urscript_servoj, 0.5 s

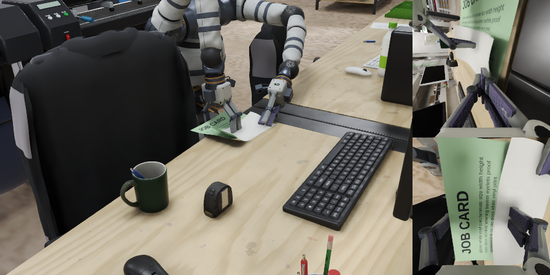R joints 156 5 -16 133 55 -8 25, 305 -304 0, 13 -1 -99, 99 -10 13, 106. L joints 101 1 60 76 21 -10 -17, 421 -223 17, 10 -89 -45, -6 45 -89, 0. Torso joints 430. Camera 982 -1302 594, -53 71 -46, 81 58 -4
servoj([2.7237, 0.0956, -0.2879, 2.3187, 0.9625, -0.1391, 0.4335]) # right
rq_move(30) # right
servoj([1.7644, 0.0139, 1.0425, 1.3296, 0.3627, -0.1681, -0.3021]) # left
rq_move(255) # left
set_torso([0.430])

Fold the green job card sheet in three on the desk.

servoj([2.5458, -0.2432, -0.5184, 2.0507, 0.7663, -0.7625, 0.7412]) # right
rq_move(36) # right
servoj([1.7756, 0.0105, 1.0360, 1.3330, 0.3646, -0.1631, -0.2967]) # left
set_torso([0.428])
